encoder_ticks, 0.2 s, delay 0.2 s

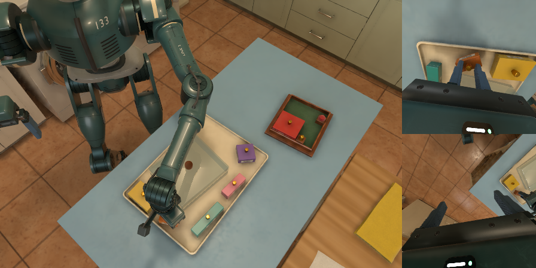R joints 106 42 -73 99 -72 115 -117, 420 -190 1129, 0 0 -100, 0 100 0, 110. L joints 80 13 -84 47 -99 86 -26, 610 124 848, 0 0 -100, -87 -50 0, 27. Torso joints 353. Base. Camera 876 150 1737, -50 14 -86, 25 97 1
3259,2523,1223,3174,1231,3361,721,110,2964,2192,1088,2587,919,3030,1757,27,353,0,0,2048

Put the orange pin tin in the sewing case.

3259,2523,1223,3174,1231,3361,721,110,2962,2191,1087,2585,918,3027,1755,27,353,0,0,2048
